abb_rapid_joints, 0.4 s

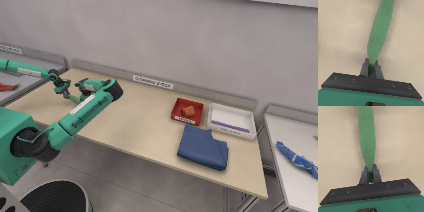R joints 111 26 -119 98 -77 54 -23, 625 -61 63, 16 20 -97, 99 -3 15, 12. L joints 114 31 -125 96 -71 53 -38, 644 130 63, 15 -21 -97, -99 3 -16, 14. Torso joints 531. Base. Camera -243 -822 901, 76 17 -62, 27 -96 7
T_ROB_R: MoveAbsJ [110.9,25.7,-118.9,97.6,-76.6,54.4,-23.4], vmax, fine, tool0;
T_ROB_R: g_MoveTo 12.2;
T_ROB_L: MoveAbsJ [113.9,31.5,-124.6,96.4,-70.9,52.6,-37.8], vmax, fine, tool0;
T_ROB_L: g_MoveTo 14.2;
Set_torso [530.6];
Set_base [0.0,0.0,0.0];

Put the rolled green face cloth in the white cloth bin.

T_ROB_R: MoveAbsJ [115.7,26.0,-114.9,93.4,-68.6,62.1,-29.4], vmax, fine, tool0;
T_ROB_R: g_MoveTo 7.0;
T_ROB_L: MoveAbsJ [118.9,32.2,-120.3,94.3,-65.1,61.4,-40.6], vmax, fine, tool0;
T_ROB_L: g_MoveTo 8.5;
